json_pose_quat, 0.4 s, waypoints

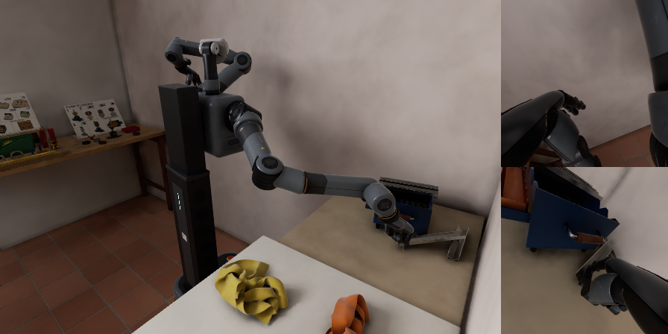R 264 -754 791, -6 5 -100, 88 -48 -8, 0, tips 35 77 94, 30 110 121, 6 40 65, -13 37 59. L 142 355 1238, 0 1 -100, -92 -38 0, 96, tips 17 13 122, 29 -106 123, 6 -107 125, -18 -107 121. Base. Camera -604 -1108 1424, 56 74 -37, 79 -62 -4
{"right": {"position": [0.264, -0.754, 0.791], "rotation": [0.036, -0.860, -0.510, 0.014], "gripper": 0.000, "thumb": [0.035, 0.077, 0.094], "index": [0.030, 0.110, 0.121], "middle": [0.006, 0.040, 0.065], "ring": [-0.013, 0.037, 0.059]}, "left": {"position": [0.142, 0.355, 1.238], "rotation": [0.004, -0.832, 0.555, 0.005], "gripper": 0.096, "thumb": [0.017, 0.013, 0.122], "index": [0.029, -0.106, 0.123], "middle": [0.006, -0.107, 0.125], "ring": [-0.018, -0.107, 0.121]}, "base": [0.000, 0.000, 0.000]}

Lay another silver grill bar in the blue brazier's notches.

{"right": {"position": [0.258, -0.762, 0.778], "rotation": [0.033, -0.860, -0.510, 0.015], "thumb": [0.035, 0.077, 0.095], "index": [0.029, 0.110, 0.121], "middle": [0.006, 0.039, 0.065]}, "left": {"rotation": [0.004, -0.830, 0.557, 0.005]}}
